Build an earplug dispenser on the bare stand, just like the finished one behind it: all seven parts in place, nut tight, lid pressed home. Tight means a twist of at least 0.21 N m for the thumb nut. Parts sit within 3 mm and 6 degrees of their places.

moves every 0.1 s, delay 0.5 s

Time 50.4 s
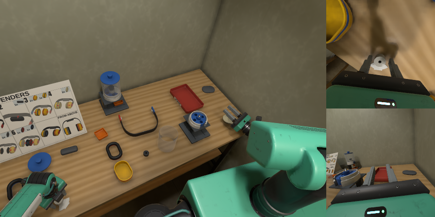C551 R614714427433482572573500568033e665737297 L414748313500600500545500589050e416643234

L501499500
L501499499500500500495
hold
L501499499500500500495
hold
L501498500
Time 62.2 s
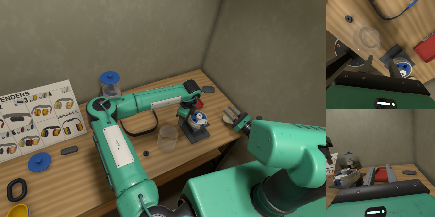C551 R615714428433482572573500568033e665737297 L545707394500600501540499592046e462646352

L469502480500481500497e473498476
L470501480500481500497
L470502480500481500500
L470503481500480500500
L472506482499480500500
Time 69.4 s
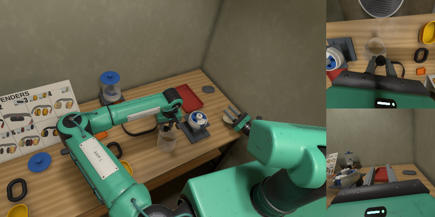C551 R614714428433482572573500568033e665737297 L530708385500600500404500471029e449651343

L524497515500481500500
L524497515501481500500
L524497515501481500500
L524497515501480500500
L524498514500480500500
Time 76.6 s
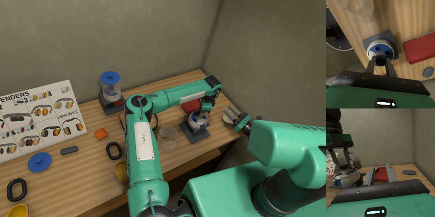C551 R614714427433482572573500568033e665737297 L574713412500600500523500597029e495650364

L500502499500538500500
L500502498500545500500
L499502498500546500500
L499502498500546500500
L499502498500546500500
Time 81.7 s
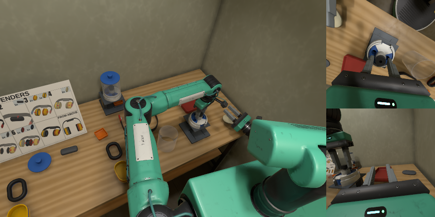C551 R615714428433482572573500568033e665737297 L574713412500600500443500418040e495653363

L499499499500498500500
L500499499500500500460
hold
hold
hold
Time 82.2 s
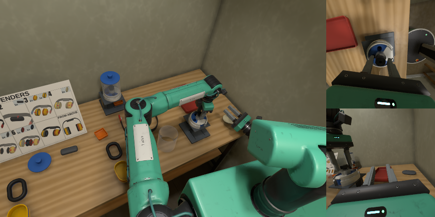C551 R615714428433482572573500568033e665737297 L574713412500600500519500402040e495654363

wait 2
L499499499500522500500
L499499499500543500500
L499500499500551500500
L499500499500551500500
L499500499500552500500
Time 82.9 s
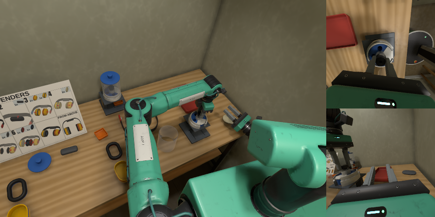C551 R615714428433482572573500568033e665737297 L574713412500600500519500402028e495654363

L499500499500552500500
L499500499500552499500
L499499499500552500500
L500499499500552500500
L500499499500552499500
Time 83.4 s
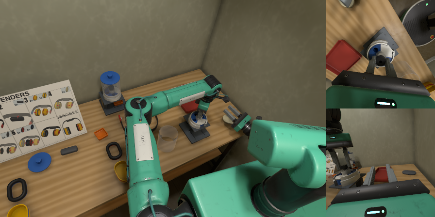C551 R615714427433482572573500568033e665737297 L574713412500600500444500417028e495652363

L500499499501552499500
L500499499501552499500
L500499499500551500500
L500499499500551500500
L500499499500552499500
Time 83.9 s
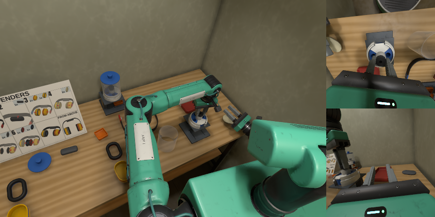C551 R614714428433482572573500568033e665737297 L574713412500600499400500498028e495651363

L500499499500552499500
L500499499500552500500
L500499499500552500500
L500499498500552499500
L500499498500552499500
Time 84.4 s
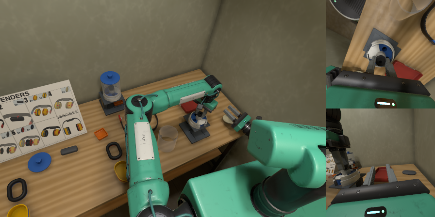C551 R614714428433482572573500568033e665737297 L574713412500600500441500580028e495650363

L500499498500552500500
L499499499500552500500
L499499499500552500500
L499499499500552500500
L499500499500552500500
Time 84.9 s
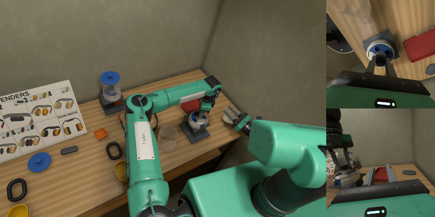C551 R615714428433482572573500568033e665737297 L574713412500600500532500595027e495649364

L499500499500552500500
L499500499500551500500
L500500499500552500500
L500500499500552500500
L499500499500548499500
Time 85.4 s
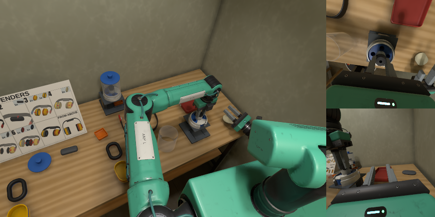C551 R615714427433482572573500568033e665737297 L574713412500600499596500528027e495649364

L499499499500530499500
L500499499500512500500
hold
hold
L500499499500499500514
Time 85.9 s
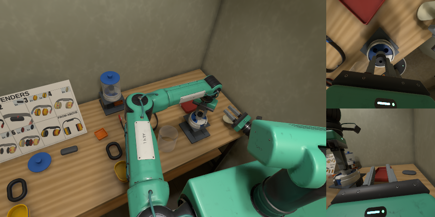C551 R614714428433482572573500568033e665737297 L574713412500600500578500438027e495648364

L500499499500499499513
hold
L499499498500500500500
L499499498500496500500
L499499498500477500500
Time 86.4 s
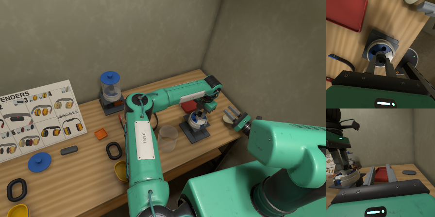C551 R614714428433482572573500568033e665737297 L574713412500600500565500424027e495648364

L499499499500457500500
L499499499500447500500
L500499499500445500500
L500499498500444500500
L500499498500444500500
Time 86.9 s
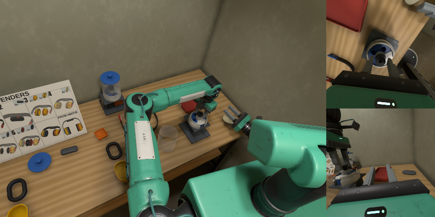C551 R615714428433482572573500568033e665737297 L574713412500600499570499429040e495648364

L499499499500445500500
L499499499500445500500
L499499499500444500500
L500499499500444500500
L500499499500445500500e502506500
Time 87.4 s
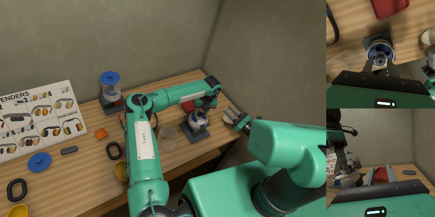C551 R615714428433482572573500568033e665737297 L575713412500600500598500519040e495648364

L500499499500445500500
L499499499500444500500
L499499499500444500500
L499499499500445500500
L499499499500445500500
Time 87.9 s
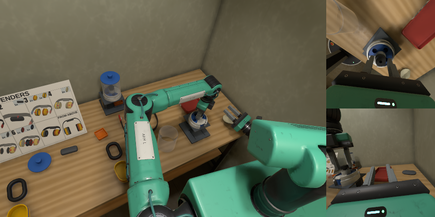C551 R615714428433482572573500568033e665736297 L575713412500600500535500594040e495650364

L499499499500444501500
L499499499500444501500
L500499499500445500500
L499499499500445500500
L499499498500444500500
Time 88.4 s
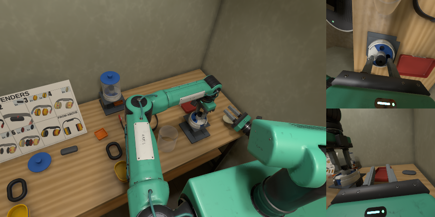C551 R615714428433482572573500568033e665736297 L575713412501600500438501578040e495651363

L499499498500444500500
L499499499500445501500
L499499499500445501500
L499499498500444500500
L499499498500444500500
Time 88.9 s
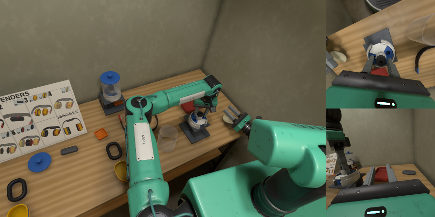C551 R615714428433482572573500568033e665736297 L574713412500600499401500487040e495652363

L499499498500445500500
L500499498500449500500
L500499499500467500500
hold
hold
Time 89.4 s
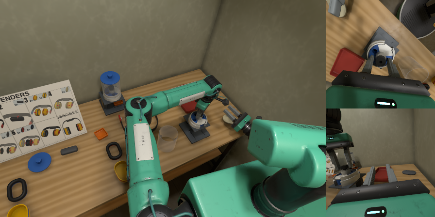C551 R615714428433482572573500568033e665736297 L574713412500600500461500408040e495653363

L499499498500500500460
hold
hold
hold
hold
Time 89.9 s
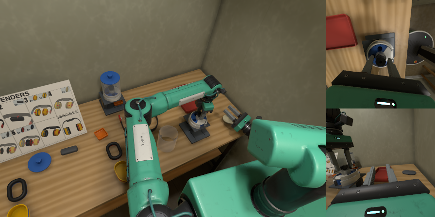C551 R615714428433482572573500568033e665736297 L574713412500600500519500402040e495654363

hold
L499499499500522500500
L499499499500543500500
L499499499501551500500
L499499499501551500500
L499499499500552500500
L499499499500552500500
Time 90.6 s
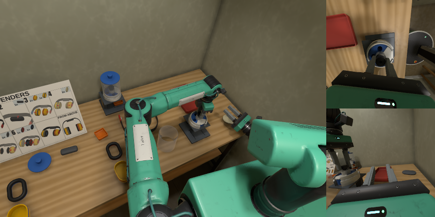C551 R615714428433482572573500568033e665736297 L574713412500600500516500401028e495654363

L499499499501552500500
L499499499500552499500
L499499499500552499500
L500499499501552500500
L500499499501552500500
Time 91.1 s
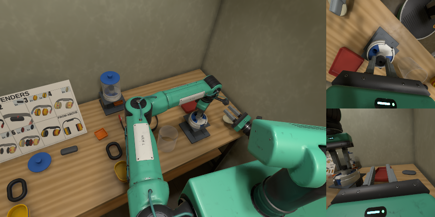C551 R615714428433482572573500568033e665736297 L574713412500600499429500429028e495652363

L500499499500551499500
L500499499500551499500
L500499499500552499500
L500499499500552499500
L500499498500552499500
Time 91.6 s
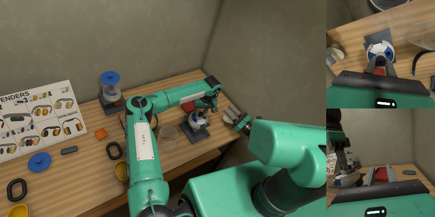C551 R614714428433482572573500568033e665736297 L574713412500600500402500517028e495651363

L500499498500552499500
L500499498500552499500
L500499498500552499500
L500499498500552500500
L500499498500552500500
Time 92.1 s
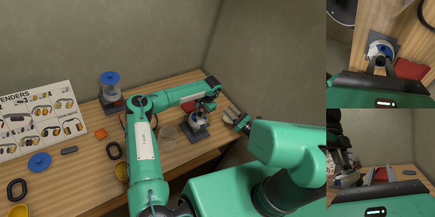C551 R614714428433482572573500568033e665736297 L574713412500600500457500590028e495650363

L500499498500552500500
L500499498500552500500
L500499498500552500500
L500499498500552500500
L500499498500552500500
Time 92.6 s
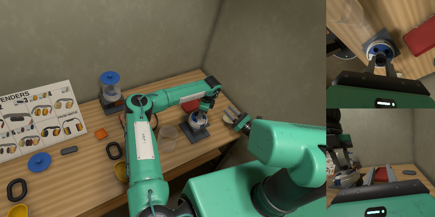C551 R614714428433482572573500568033e665736297 L574713412500600500550500587028e495649364

L499499498500552500500
L499499498500551500500
L499499498500552500500
L499499498500548500500
L499499498500531500500
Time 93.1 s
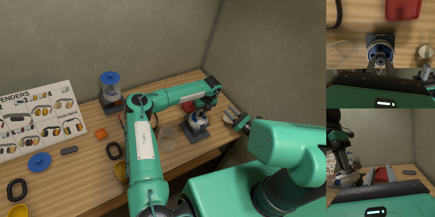C551 R614714428433482572573500568033e665736297 L574713412500600500600500509028e495648364

hold
hold
hold
L499499498500500500514
L499499498500500500511
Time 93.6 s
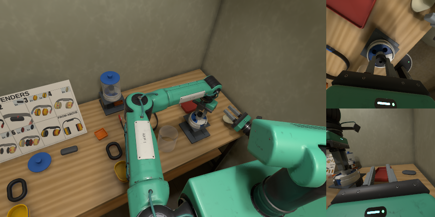C551 R615714428433482572573500568033e665736297 L574713412500600500569500427028e495648364

hold
hold
L500499499500487500500
L500499499500466500500
L500499499500450500500
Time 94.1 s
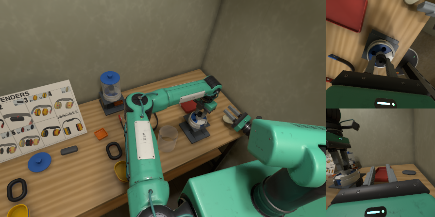C551 R615714428433482572573500568033e665736297 L574713412500600500565500424039e495648364

L499499499500445500500
L499499498500444500500
L499499499500444500500
L500499499500445500500
L500499499500445500500
